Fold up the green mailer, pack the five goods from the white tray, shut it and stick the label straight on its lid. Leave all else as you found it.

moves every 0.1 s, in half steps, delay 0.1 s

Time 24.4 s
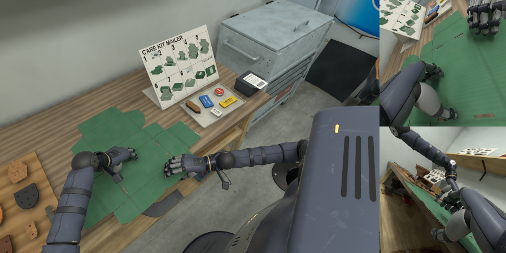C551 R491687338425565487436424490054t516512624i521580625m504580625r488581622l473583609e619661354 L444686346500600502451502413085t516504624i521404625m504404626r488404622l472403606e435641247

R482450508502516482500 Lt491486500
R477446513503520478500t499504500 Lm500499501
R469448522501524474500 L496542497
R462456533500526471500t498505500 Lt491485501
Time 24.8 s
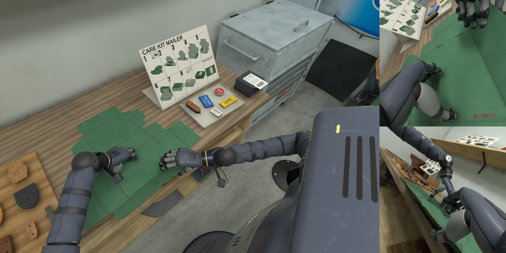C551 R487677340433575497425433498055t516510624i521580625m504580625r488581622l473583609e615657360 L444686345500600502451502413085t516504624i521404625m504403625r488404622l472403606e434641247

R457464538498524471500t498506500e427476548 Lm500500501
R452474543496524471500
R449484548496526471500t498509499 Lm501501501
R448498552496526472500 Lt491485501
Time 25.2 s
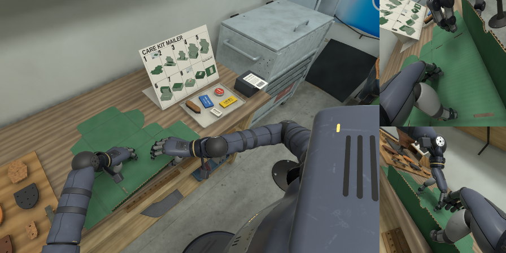C551 R480670347451587507414451515057t516508625i521580625m504580625r488581622l473583609e600653370 L444686346500600502451502413085t516503624i521404625m503403625r488404622l472403606e434641247

R446508554494524472500t497511499
R448522554494524472500t497511499
R454532552493524474500 Lt491485500m502502500
R467530538494518482500t497509499
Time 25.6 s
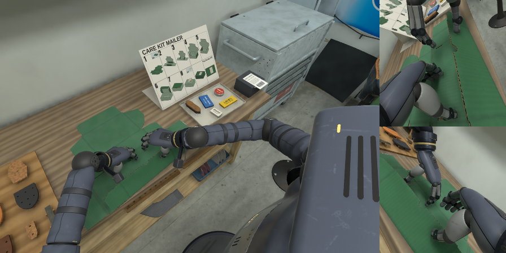C551 R471673357472595510410470533053t516513624i521580625m504580625r488581622l473583609e582652372 L444686346500600502451502413084t516503624i521404625m503403625r488404622l472403606e435641247

R481522521 Lt490485500
R502508502501496504500t497509500 Lm503503501
R519496486505486515500
R531486472508478522500e569500504 Lt491484500m503504501
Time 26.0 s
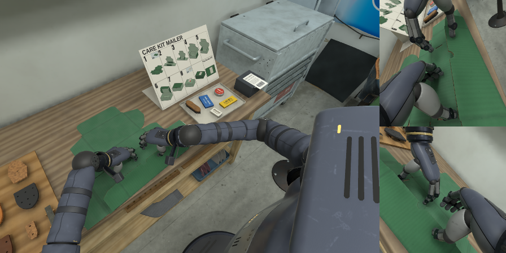C551 R470674358474596509411473536050t514516624i521580625m504580625r488581622l473583609e577652372 L444686345500600501451501413084t515503624i521404625m504402625r488404622l472403606e435641247

R536484465509474526500e577496502
R539496461506474528500t500502500e585502493 Lm502504502
R541510460504474528500t500499500i500501500m500501500r500501500l500501500e589506484 Lm501504502
R541516472503476525500t501496500i500502500l500502500e587498484 Lt490483501
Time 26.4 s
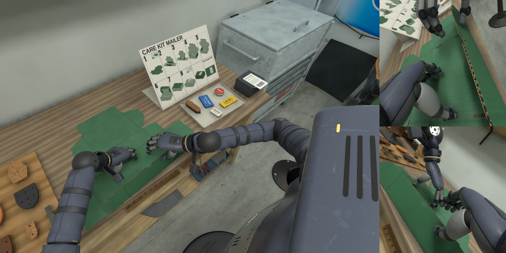C551 R478670349454589508413454517045t513520624i521580625m504580625r488581622l473583609e593652372 L444686346500600502452501413084t515503624i521404625m505403625r488404622l472403606e434641247

R541514490500480520500t501495500i500501500l500501500 Lm501505502
R547514518492482519500t501489500i500506500m500506500r500506500l500503500
R554514544488482518500t501494500i500501500m500501500r500501500l500501500 Lt490483500m501505501
R560512566486482519500t501489500i500508500m500508500r500508500l500505499
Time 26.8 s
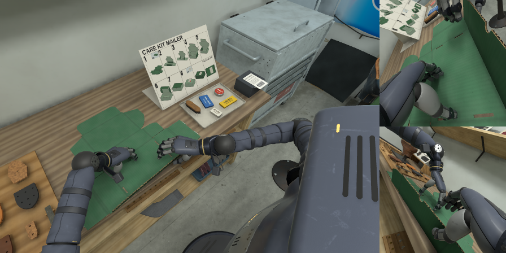C551 R488671349440580499420440506057t514512624i521584625m504584625r488585622l473586609e611649369 L444686346500600502451502413084t515503625i521404625m505403626r488404622l472403606e435641247

R560510576484482519500t501496500i500502500m500502500r500502500l500503500
R539504567485486513500t500490500i500509500m500510500r500509500l500508498 Lm500505501
R511498555490492508500t500492500i500508500m500508500r500508500l500508497 Lt490482500
R476494546495496505500t500493500
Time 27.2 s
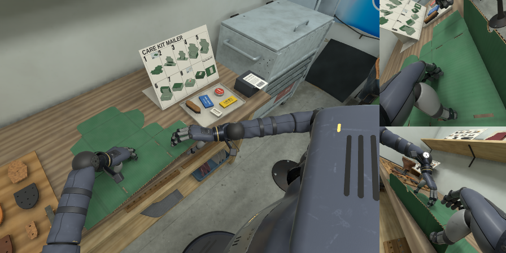C551 R499671362432571484428431504074t515502625i521591625m504592625r488592622l472593608e625635370 L445686346500600502451502413084t515503624i521404625m504404625r488404622l472403606e435641247

R448492544l500503499
R433494539
R426498529 Lt490481500
R425502507
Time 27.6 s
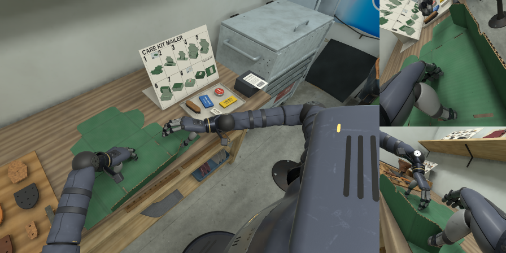C551 R489669370431570482429430504084t516496624i521596625m504596625r488596622l472597606e617633376 L445686346500600502451502413084t515503624i521404625m504404625r488404622l472403606e435641247

R428502485t499502500
R439500461 Lm501506501
R454500445t499503500 Lt491481500
R475506435
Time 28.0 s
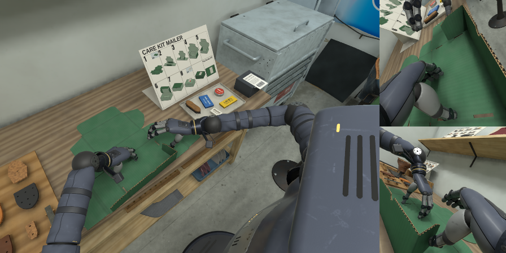C551 R476668364431570482428430504084t514496624i521596625m504596625r488596622l472597606e604637378 L445686346500600502451502413084t515503624i521404625m504404625r488404622l472403606e435641247

R492514431
R502520441t502501501 Lm501506501
R507522457
R503516476
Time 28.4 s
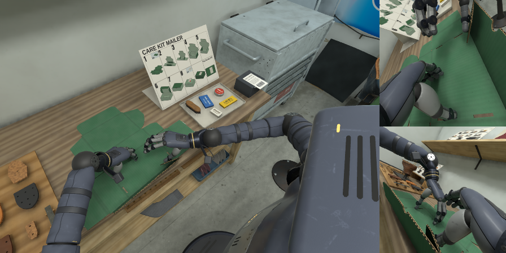C551 R476671350431570483429430504082t513499625i521596625m504596625r488596622l472597606e603647373 L445686346500600502451502413084t515503624i521404625m504403625r488404622l472403606e435641247

Rt502500500 Lt492480500
R496488509t503499500
R499468516t503498500 Lm501507501
R501446525498500498500
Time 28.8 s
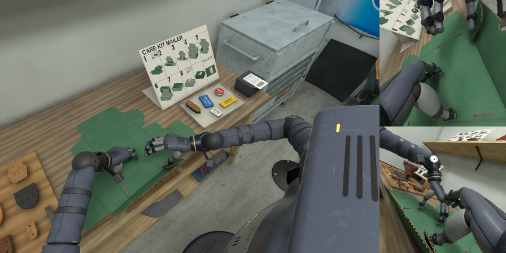C551 R477669348431570483429430504081t515500625i521596625m504596625r488596622l472597606e604648372 L445686346500600502451502413084t515503624i521404625m504403625r488404622l472403606e435641247

R502436527499500496500t501500499i500498500m500499500r500498500l500499501
R499450522502500492500t500504500i500497500m500498500 Lt492480501
R494472517503498486500t499513501i500493501m500496500r500495500l500496502
R490484518505498478500t500525500i500486501m500491500 Lt493480501
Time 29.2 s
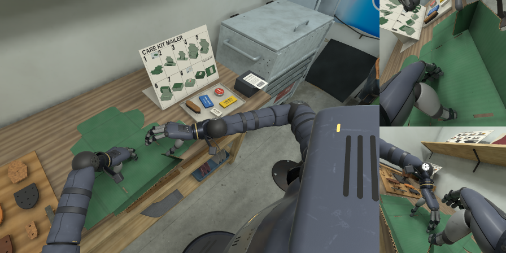C551 R478657352434573483426433503077t516501625i521593625m504594625r488595622l473595607e605636379 L445686346500600502451502413084t515503624i521404625m504403625r488404622l472403606e435641247

R490488520506498471500t501529498i500484500m500490500r500494500l500496502
R490488518507496465500t499494499i500500499m500497500
R490488518509496465500t499486499i500504499m500499500r500495500l500496501 Lm501508501
R490490518508498471500t499485500i500505500
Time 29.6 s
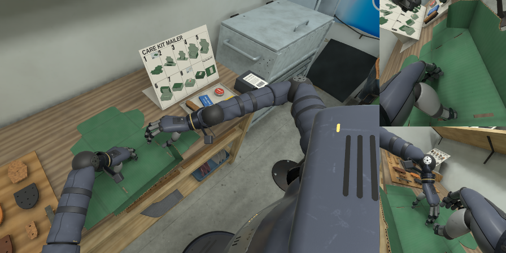C551 R478654355451586486413451498052t515518625i521583626m504586625r488588622l473589609e598614387 L445686346500600502451502413084t515503624i521404625m504404625r488404622l472403606e435641247

R491492514505498478500i500501500r500499500
R494496511502498488500t500498500l500500499
hold
Rl500500499 Lt493480500
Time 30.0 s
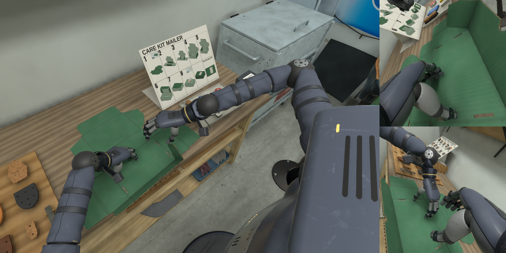C551 R478652357463592489408462495062t515508624i521585626m504586625r488586622l474583611e592599388 L445686346500600502451502413084t515503624i521404625m504404625r488404622l472403606e435641247

Rl499505498 Lt494480500
Lt494480501m500508501
hold
R493506505 Lt494481501
R491508504
hold
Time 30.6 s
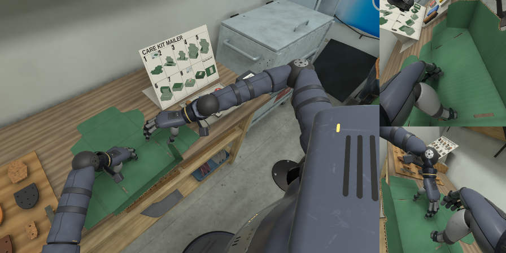C551 R478652357463592489408462495063t515508624i521585626m504586625r488586622l474584611e592599388 L445686346500600502451502413084t515503624i521404625m504404625r488404622l472403606e435641247

hold
R495504505
hold
R496506509498502498500t500499500i500501500m500501500r500501500 L495532497m501509501
R497508516499508494500 L495514497
R499508526500514490500t500496500i500504500m500503500r500503500l499507498 L494494499500500498500t495483501m501509501r500499500
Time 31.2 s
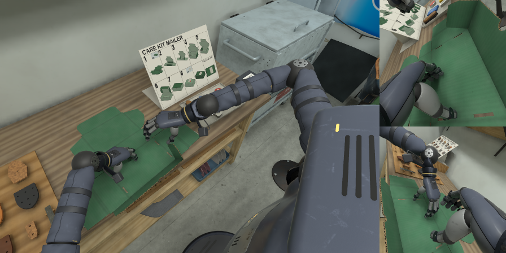C551 R478653358464593489407463497063t515508624i521586626m504586625r488587622l474584611e592599388 L444686345500600501451501413082t515501625i521404625m504404625r488404622l472403606e434641247

R503510533499520485500m500503500 L496474501500498498500m500505501e491484494
R508508539499524484500t500495500i500505500m500505500r500505500l499507498 L494462499502492498500t501502500m499496500r500499500l500499500
R510508539499526484500l499506498 L489468492500484500500t504513499m499492499
R510510541499526484500t500495500i500505500m500505500r500505500l499506498 L484480486500476500500t504516499i500499500m499492499r500498500l500499500
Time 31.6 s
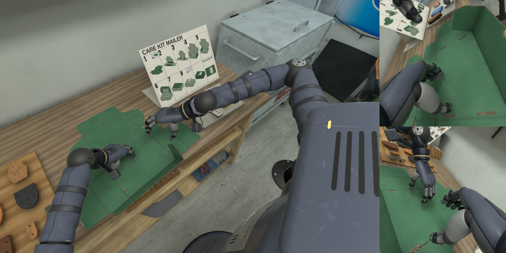C551 R479655366473596494404473512073t515503624i521591626m504591625r488591622l473591609e591599388 L443681345501600501454502411067t511489625i521404625m504409626r488403622l472402606e433638246

R507512542500526482500 L477484485498470500500t503512499m500495499
R505512542500526482500t500495500i500505500m500505500r500505500l500504498 L473484484498466500500t501507500i500498501m500496500r500498500l500498499
R505512542502526482500e482484500 L473480484498466500500m500498500
R507510536501524484500t500497500i500503500m500503500r500503500l500503498 L475482482498466502500t500502500i500498500m500498500r500498500l500498499
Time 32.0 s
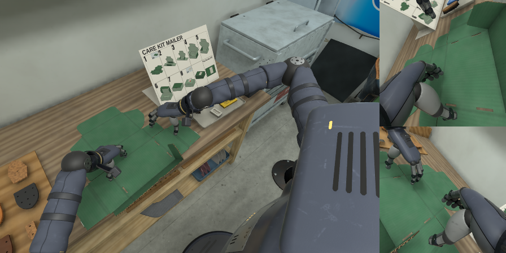C551 R481658375485599497406486531084t515497624i521597626m504596625r488597622l472596607e589598388 L438676342501600500476500403088t515504625i521401626m504402625r488401622l472401605e431636241

R506508528501518488500 L475482482498464502500r500499500
R504504519500510492500 L475482482496466499500t501502500m500498500r500498500
R502502509501504496500 L475482482496466499500i500499500r500499500
L479482485498470502500i500499500r500499500l500499500
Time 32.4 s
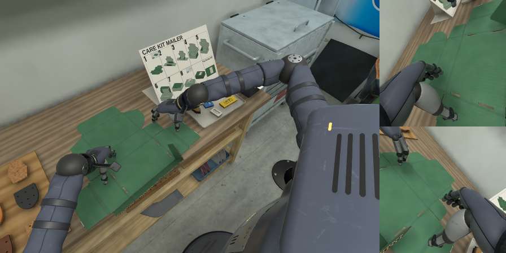C551 R483659381493600499409494542088t515495624i521599626m504598625r488598622l473595607e586595388 L432672338501600498503498400092t515507625i521400625m504400625r487399622l472400605e429635236

L482486488498478502500m500499500
R500504500500502500500t500499500i500501500m500501500r500501500l499504498 L486492489498482500500t500501500i500499500r500499500
R501510506498504498500 L490500490498484500500e498492491
R503514513497508495500t500498500i500502500m500502500r500503500l499505498 L488504487498482500500t500502500i500499500m500498500r500498500l500497499
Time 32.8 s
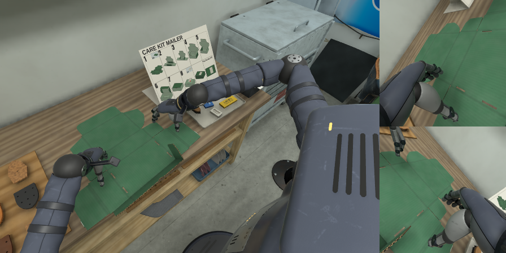C551 R483659381493600499410494543089t515495624i521599626m504598625r488599622l473596607e586596388 L428670335501600497520497402094t515508624i521398625m504399625r487398622l472401605e428633234

R506520520497514493500m500502500 L481504482496476499500
R507526524496518491500t501497500i500502500m500503500r500503500l500505497 L479506475495470497500i500499500m500498500r500498500l500497499
R506528528494518489500 L477506475495468497500t500501500i500499500
R508528530494520489500t500497499i500502499m500504500r500503499l500503498 L477508475494468499500t500502500i500498500m500498500r500498500l500499499
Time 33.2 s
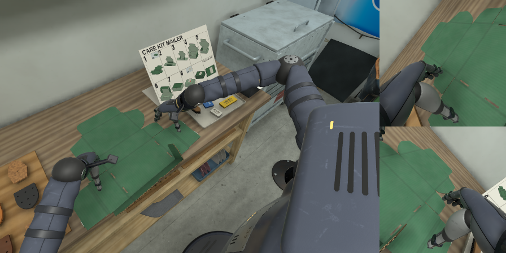C551 R484664385499600496415501552095t515491624i521602625m504601625r487602622l472600605e584596388 L424671331504600494539493408096t515509624i521397625m504397625r487396622l472397603e428633231

R508530530496520489500 L477508475494468499500
R508528528496520489500t500498499i500503499m500503500r500503500l499505497 L477506475495468497500t500502499i500498499m500498500r500498500l500497498
R507526526496520489500 L477506475495468497500
R506522522496516491500t500498500m500502500r500502500l499505497 L480506477495472497500m500499500l499496498
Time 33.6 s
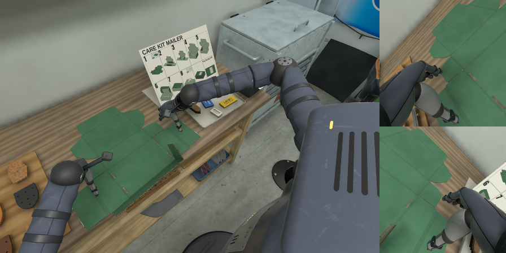C551 R486670392506599492424510564096t515489623i521602626m504605625r487606622l473600605e580598388 L419672325507599492560489421096t515511623i521398625m504395626r487394622l473399604e428633229

R505516517497510493500i500503499 L485504485496478499500t500501500m500499500
R504508511498506498500 L490502490498486500500
R503504505
hold
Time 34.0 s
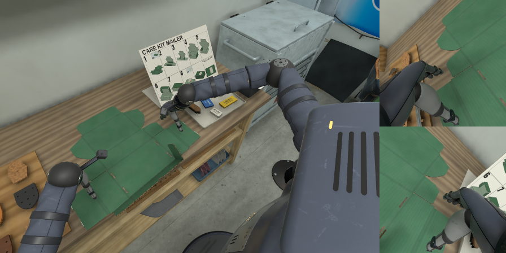C551 R487674395510599489430514570096t515488623i521606624m504606625r487607621l473601604e578599388 L416673322510599491571487430096t515513623i521399626m504394626r487393622l472396602e428633228

hold
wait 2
R500498498
R503496496
R505496497
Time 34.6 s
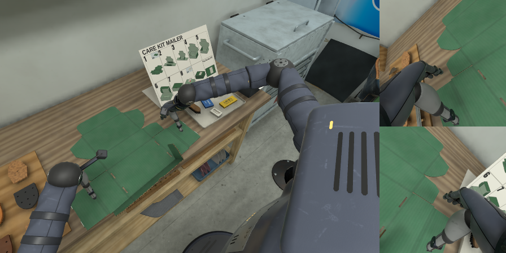C551 R487674395510599489430514570096t515488623i521606624m504606625r487607621l473601604e578599388 L417673322510599491570487430096t515512623i521399626m504394626r487393622l472396602e428633228

R504498499
hold
hold
R500502500 L500502500
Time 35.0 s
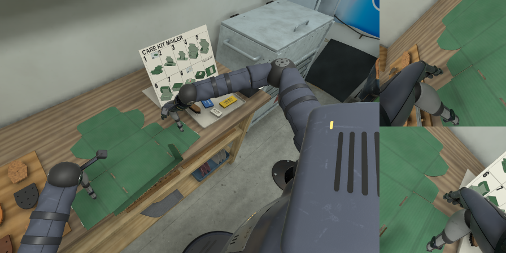C551 R488673394510599490430514570096t515488623i521606624m504606625r487607621l473601604e579599388 L417673322510599491570487430096t515512623i521399626m504394626r487393622l472396602e428633228

R500520498500500498500 L500514500
R501538496e486508499 L502528500498500500500
R501546496e490516500 L502538500
R502544498502500500500e494520501 L502540500
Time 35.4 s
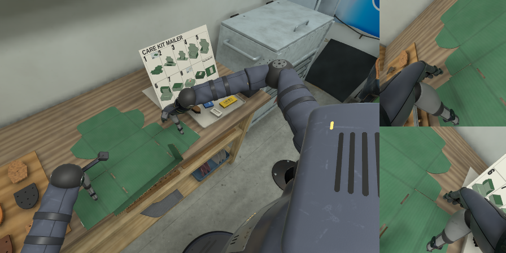C551 R488678394510599490430515570096t515488623i521606624m504606625r487607621l473601604e577600388 L417677322510599490570486430096t515512623i521399626m504394626r487393622l472396602e428634229

R507534495 L502536498
R511522488 L504530499
R521510478500502500500 L508520493
R533504470500504500500 L513510486
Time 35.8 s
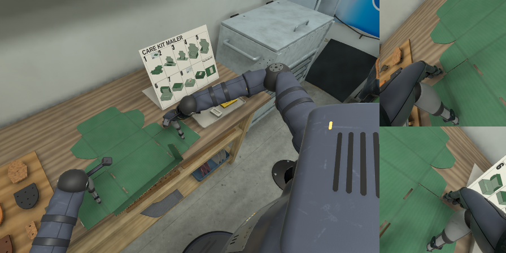C551 R490685392510599491430514570096t515488623i521606624m503608625r487607621l473601604e577604388 L417685322510599490570486430096t515512623i521399626m504394625r487393622l472396602e430637228

R541504462500506500500m501498500 L521504478500502500500e498494479
R544504456498508500500m501497500 L528504473498506500500
R544504456498508498500 L533504470498508500500i500495498m500503500
R542504458498506498500m500497501 L536502467498510498500
